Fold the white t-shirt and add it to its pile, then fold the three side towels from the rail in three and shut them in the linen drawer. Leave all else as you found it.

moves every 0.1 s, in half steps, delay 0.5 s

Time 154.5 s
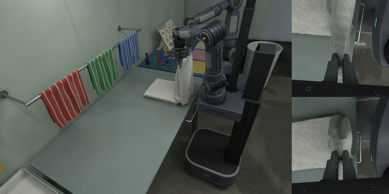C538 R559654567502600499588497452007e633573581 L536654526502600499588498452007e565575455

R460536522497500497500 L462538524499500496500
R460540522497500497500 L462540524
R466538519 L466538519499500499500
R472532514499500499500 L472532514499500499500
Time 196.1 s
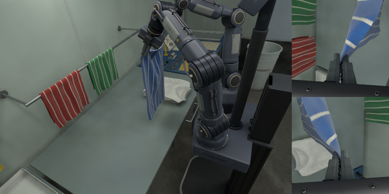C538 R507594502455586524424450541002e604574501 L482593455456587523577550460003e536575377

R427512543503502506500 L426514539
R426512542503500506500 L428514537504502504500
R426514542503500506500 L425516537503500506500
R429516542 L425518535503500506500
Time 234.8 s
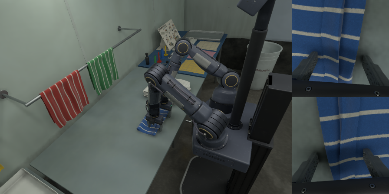C538 R504735493498600502412497548080e539606501 L486735461497600502588503452080e497606426

hold
L501502499
R501502499
L501502499
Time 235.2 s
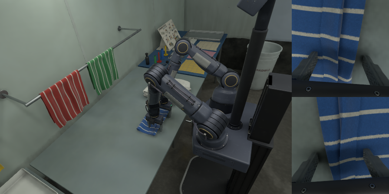C538 R504736493499600500412499548080e539607503 L486736461499600500588501452080e496607426

R501500499
R501500499500500500500
L501500499
hold
hold
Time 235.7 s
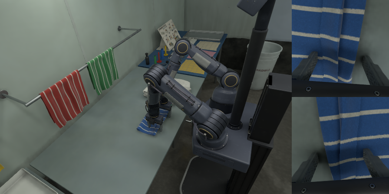C538 R504736493500600500412500548080e539608503 L486736461499600500588501452080e496607426

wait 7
R503498500 L504500499
R506498497 L506498497
R510500496 L509498494
R511500494 L511500494
R513498493 L513500493
R513498493 L513500493
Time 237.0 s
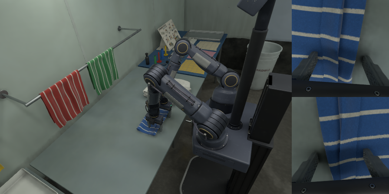C538 R504736493499600500412499548080e539607503 L486736461499600500588501452080e496607426

R511500494 L513498493
R511500494 L513498493
R511500494 L510500493
hold
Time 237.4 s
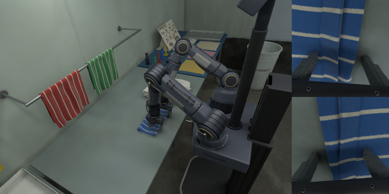C538 R506736492499600500412499548080e539607503 L488736460499600500588501452080e496607427

hold
hold
hold
R504500499 L506500497
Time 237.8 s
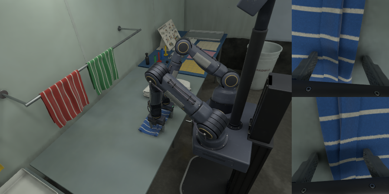C538 R508736491499600500412500548080e539606501 L490736459499600500588501452080e498606427

R509500494 L510500496
R514500492 L516500493
R523500489 L521500487
R528500486 L526500486
R531500483 L530500485
R530500482 L531500483
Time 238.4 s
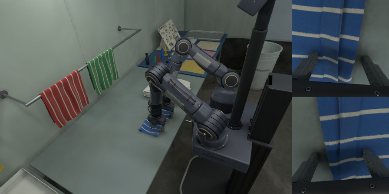C538 R508736491499600500412499548080e539606501 L490736458499600500588501452080e498606427

R531500483 L533500482
R530500485 L528500483
R526500486 L526500486
R518500490 L518500490
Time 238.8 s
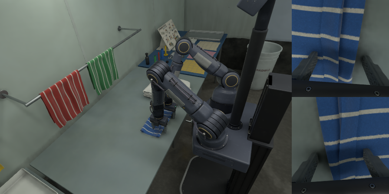C538 R512736488499600500412499548080e540604499 L494736456499600500588501452080e500604428

R511500494 L511500494
hold
hold
hold
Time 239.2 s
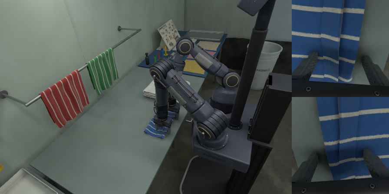C538 R518736485499600500412499548080e540602494 L500736453499600500588501452080e504602431

R501492499 L501492499
R501482499 L501482499
R501464499 L500462500
R501446499 L500446500
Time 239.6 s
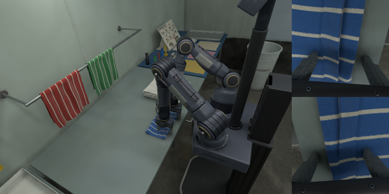C538 R520736484499600500412499548080e540602493 L502736452499600500588501452080e505602432

R501434499 L501434499
R503430497 L504432499
R504442499 L507444499
R506456497 L506458497
R504476499 L504478499
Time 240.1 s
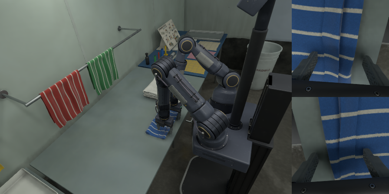C538 R520732484499600500412500548080e543599494 L502732452499600500588501452080e506599429

hold
hold
hold
R503500500
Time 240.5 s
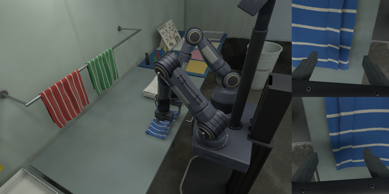C538 R521719484499600500412499548080e553590497 L503719452499600500588501452080e509590417

B495499500
B487497500
B476494500
B467491500
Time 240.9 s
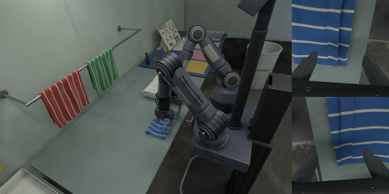C538 R521716483499600500412500548080e556589498 L503717452499600500588501452080e509589415

B458489500
B450487499
B444485499
B438484499
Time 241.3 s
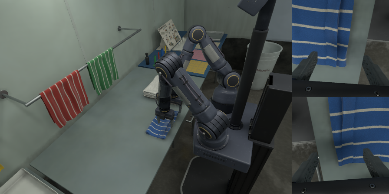C538 R523717483500600500412500548080e558589497 L505717451499600500588501452080e512589414

B434483500
B431482500
B431482500
B430482499
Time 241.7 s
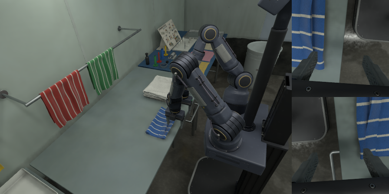C538 R540716479500600500412500548080e575589493 L522717447499600500588501452080e528589410

B431482499
B434483499
B439484500
B447486500
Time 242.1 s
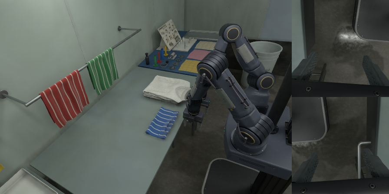C538 R567716472499600500412500548080e601589487 L549717440499600500588501452080e555589404

B454488500
B461490499
B470492499
B479495500
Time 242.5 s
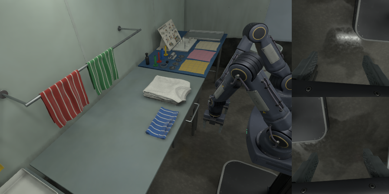C538 R595716465500600500413500548080e630589479 L577717433499600500587501451080e583589397

B489497500
hold
hold
hold
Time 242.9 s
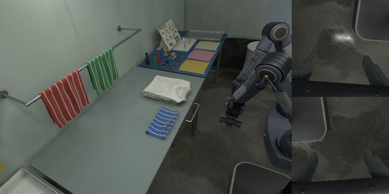C538 R613716461499600500413500548080e649589475 L595717429499600500587501451080e603589392

hold
R496498507501500501460
R486500517501500501460
R471502531501500504460
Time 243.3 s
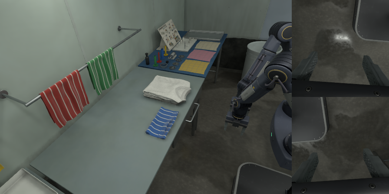C538 R621716459499600500413500549080e655589473 L603717427499600500587501451080e609589390

R460502542503500506500
R450502555504500507460
R443504565504500507500
R441508569506500509500
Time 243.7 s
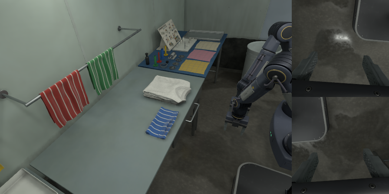C538 R620716459499600500413499549080e655589473 L602717427499600500587501451080e609589390

R439508569506500509500
R437506567506500509500
R439506563506500509500
R441508563504500510500
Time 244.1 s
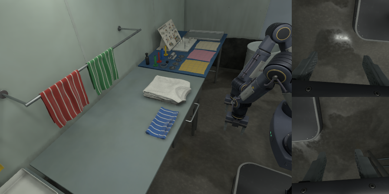C538 R612717468496600502413496548043e654591477 L602717427499600500587501451080e609589390

R441510563504500510500
R444520563506500509500
R446528559506500509500
R449540553506500509500
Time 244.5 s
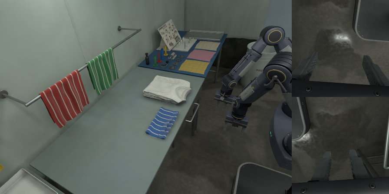C538 R599719482491599505413490548032e650597484 L602717427499600500587501451080e609589390

R451546548506500509500
R456548541506500509500
R463542536504500507500
R474530525503500506500
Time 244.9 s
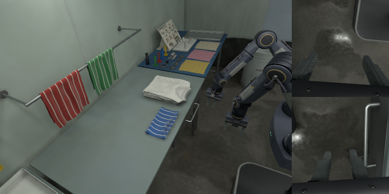C538 R586722495485599508414483548032e646604489 L602717427499600500587501451080e609589390

R484520515
hold
R499502501
hold
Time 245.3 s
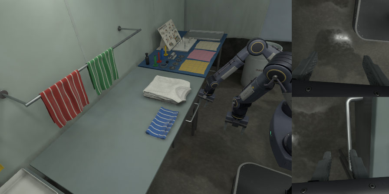C538 R576731506480597511415477547032e640616493 L602717427499600500587501451080e609589390

R501498499
R501500499
R497508500500500503500
R494518503501500504500
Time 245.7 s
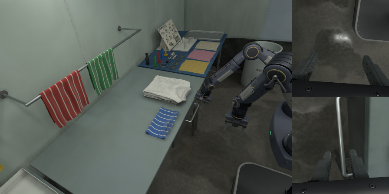C538 R572736510478597513415474547032e638622495 L602717427499600500587501451080e609589390

R493532504503500506500
R491542503503500506500
R490544504503500506500
R490544507504500507500
R490542507
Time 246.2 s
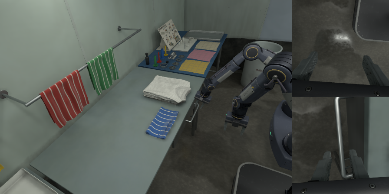C538 R571737510476596513416473547032e638622495 L602717427499600500587501451080e609589390

R490542507
R493534504
R496524501
R497512500
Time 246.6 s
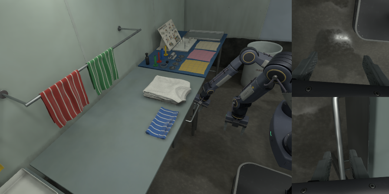C538 R569746511473595514417469546032e634628494 L602717427499600500587501451080e609589390

R500504500
hold
hold
R501500499
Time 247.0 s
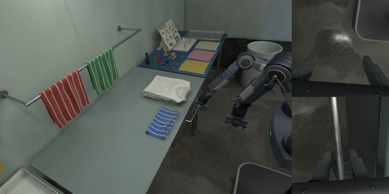C538 R567754512471595515417468546032e632636494 L602717427499600500587501451080e609589390

R500504500
R500508500
R501510501501500501500
R501510501
R500510500
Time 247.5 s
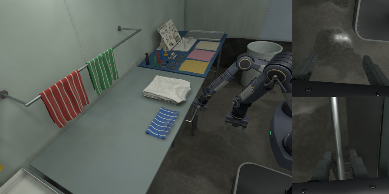C538 R566755512471595515417467546032e631638494 L602717427499600500587501451080e609589390

R500508500
hold
hold
R501498499
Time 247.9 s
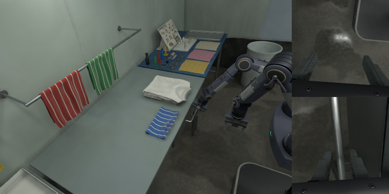C538 R566757513471594516417467546032e631640494 L602717427499600500587501451080e609589390

hold
R501498499500500500468
R500498500
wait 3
R501500499
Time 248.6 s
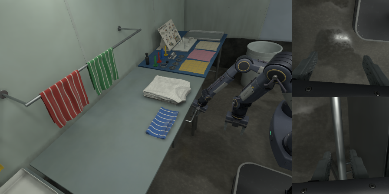C538 R566759513471594516417467546032e630642494 L602717427499600500587501451080e609589390

hold
hold
hold
R504500499
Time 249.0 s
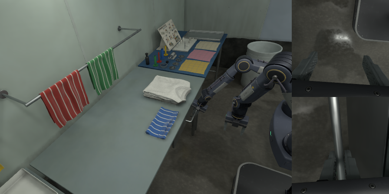C538 R566759513471594516417467545014e631642494 L602717427499600500587501451080e609589390

R506500497
R510500496500500497500
R514500492
R521500487499500496500
R528500483497502494500
R534500481496502493500
R540500478494502491500
R544500476493500490500
R547500474494502489500
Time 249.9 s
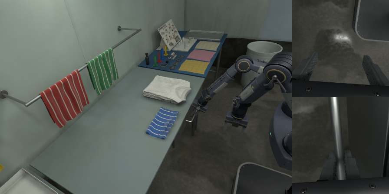C538 R566759513471594516417467545014e630641494 L602717427499600500587501451080e609589390

R548500472494502489500
R550502471494502489500
R548502472493500490500
R548502472493502490500
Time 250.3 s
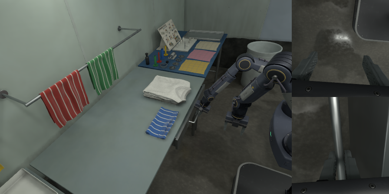C538 R571759510474595515416470546014e631638493 L602717427499600500587501451080e609589390

R548502472493502490500
R548502472494502491500
R548502472
R548502472496502496500
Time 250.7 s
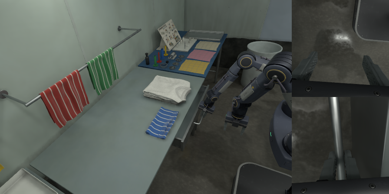C538 R581759505481598512414478547014e632634493 L602717427499600500587501451080e609589390

R548502472496502493500
R547502474
R547502474496500496500
R547502474496500496500
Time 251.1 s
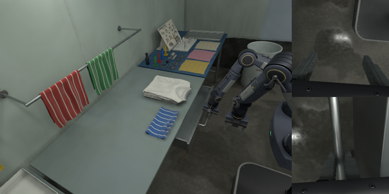C538 R589759501487599508413484547014e632631492 L602717427499600500587501451080e609589390

R546502472496502493500
R541500476
R531500481
R523500486497500497500
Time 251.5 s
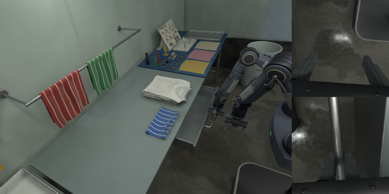C538 R599759495490599507413488548014e632627489 L602717427499600500587501451080e609589390

R514500492
hold
hold
R503500497
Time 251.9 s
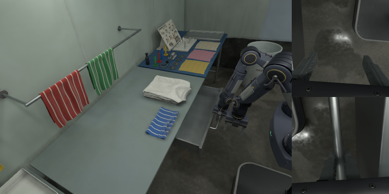C538 R606759491493600505413491548014e632625487 L602717427499600500587501451080e609589390

hold
R504500496
R510500493499502499500
R514500492
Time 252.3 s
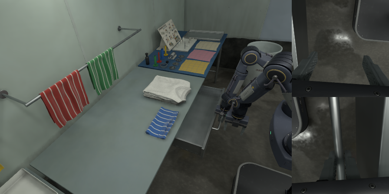C538 R610759489494600504412492548014e632624486 L602717427499600500587501451080e609589390

R514500492
R514500492499502499500
R514500492
R514500492497502497500
R514500492
R514500492
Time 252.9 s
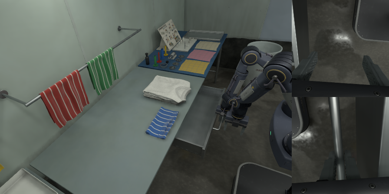C538 R611759488494600504412493548014e632624485 L602717427499600500587501451080e609589390

R516500490499502499500
R516500490
R514500492
R514500492497502497500
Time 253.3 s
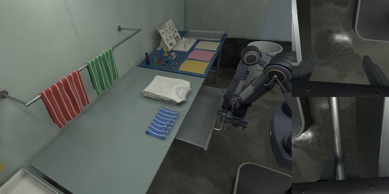C538 R613759487495600503412494548014e632623485 L602717427499600500587501451080e609589390

R514500492
R514500492
R514500492499502499500
R514500492
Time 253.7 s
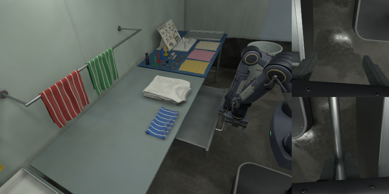C538 R615759486495600503412494548014e631623484 L602717427499600500587501451080e609589390

R514498492
R514498492497502497500
R514498492
R513498493
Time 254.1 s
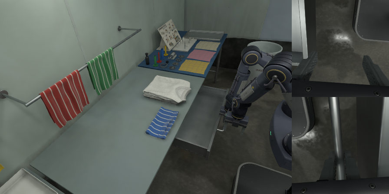C538 R617759485496600502412495548014e631623483 L602717427499600500587501451080e609589390

R514498492
R514498492
R514498492
R514498492499502499500
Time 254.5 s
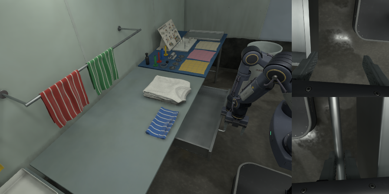C538 R620759483497600502412496548014e631622482 L602717427499600500587501451080e609589390

R514498492
R514498492
R514498492
R513498490
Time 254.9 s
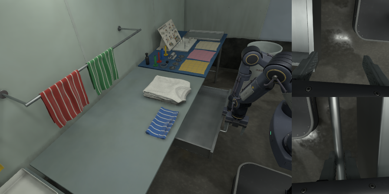C538 R622759482497600502412497548014e631622481 L602717427499600500587501451080e609589390

R513498490
R513498490499502499500
R513498490
R513498490
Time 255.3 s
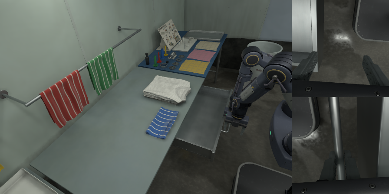C538 R624759481497600501412497548014e630622479 L602717427499600500587501451080e609589390

R513500490
R513500490
R511500492
R513500490
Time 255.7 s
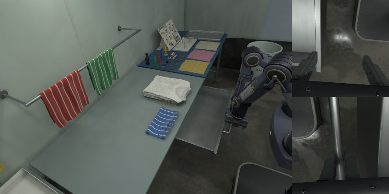C538 R626759480498600501412497548014e630622478 L602717427499600500587501451080e609589390

R513500490
R513500490
R511500489
R511500489
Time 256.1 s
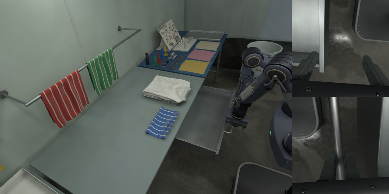C538 R629759479498600501412498548014e629622476 L602717427499600500587501451080e609589390

R511500489
R511500489
R511500489
R511500489
